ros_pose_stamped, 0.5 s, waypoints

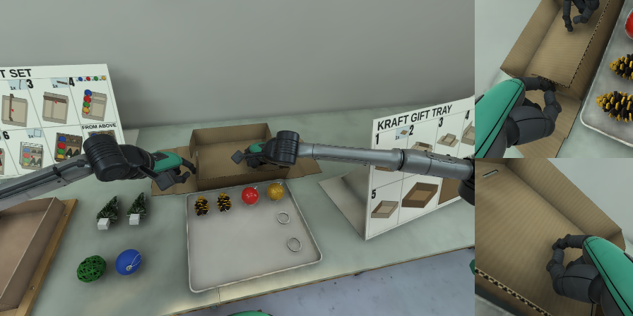R 522 -188 9, 2 1 -100, 100 0 2, 0, tips 32 78 94, 29 110 121, 5 41 64, -10 38 59, -22 38 54. L 483 52 48, 0 0 -100, -76 65 0, 0, tips 33 -78 95, 28 -110 121, 5 -40 64, -10 -38 59, -22 -38 55. Base. Head -14 38. Camera 143 -20 483, 67 -19 -72, -24 -97 3
right_pose: {position: {x: 0.5220, y: -0.1882, z: 0.0090}, orientation: {x: 0.707, y: 0.707, z: 0.011, w: 0.007}}
right_gripper: {position: 0.0000}
right_thumb: {thumb_x: 0.0322, thumb_y: 0.0779, thumb_z: 0.0940}
right_index: {index_x: 0.0288, index_y: 0.1096, index_z: 0.1214}
right_middle: {middle_x: 0.0051, middle_y: 0.0406, middle_z: 0.0637}
right_ring: {ring_x: -0.0099, ring_y: 0.0377, ring_z: 0.0587}
right_little: {little_x: -0.0219, little_y: 0.0377, little_z: 0.0544}
left_pose: {position: {x: 0.4832, y: 0.0518, z: 0.0484}, orientation: {x: 0.421, y: -0.907, z: 0.000, w: 0.001}}
left_gripper: {position: 0.0000}
left_thumb: {thumb_x: 0.0326, thumb_y: -0.0782, thumb_z: 0.0947}
left_index: {index_x: 0.0283, index_y: -0.1101, index_z: 0.1214}
left_middle: {middle_x: 0.0053, middle_y: -0.0399, middle_z: 0.0643}
left_ring: {ring_x: -0.0102, ring_y: -0.0377, ring_z: 0.0591}
left_little: {little_x: -0.0218, little_y: -0.0375, little_z: 0.0547}
base: {forward: 0.0000, left: 0.0000, turn_left: 0.000}
head: {pan: -0.243, tilt: 0.664}

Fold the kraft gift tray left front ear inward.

right_pose: {position: {x: 0.5199, y: -0.1897, z: 0.0019}, orientation: {x: 0.708, y: 0.707, z: -0.003, w: -0.001}}
right_thumb: {thumb_x: 0.0326, thumb_y: 0.0784, thumb_z: 0.0939}
right_index: {index_x: 0.0278, index_y: 0.1025, index_z: 0.1236}
right_middle: {middle_x: 0.0050, middle_y: 0.0406, middle_z: 0.0636}
right_ring: {ring_x: -0.0102, ring_y: 0.0370, ring_z: 0.0594}
right_little: {little_x: -0.0216, little_y: 0.0378, little_z: 0.0543}
left_pose: {position: {x: 0.4691, y: 0.0132, z: 0.0475}, orientation: {x: 0.391, y: -0.920, z: -0.001, w: 0.002}}
left_thumb: {thumb_x: 0.0325, thumb_y: -0.0783, thumb_z: 0.0947}
left_index: {index_x: 0.0289, index_y: -0.1111, index_z: 0.1210}
left_middle: {middle_x: 0.0053, middle_y: -0.0392, middle_z: 0.0649}
left_ring: {ring_x: -0.0103, ring_y: -0.0379, ring_z: 0.0590}
left_little: {little_x: -0.0215, little_y: -0.0375, little_z: 0.0546}
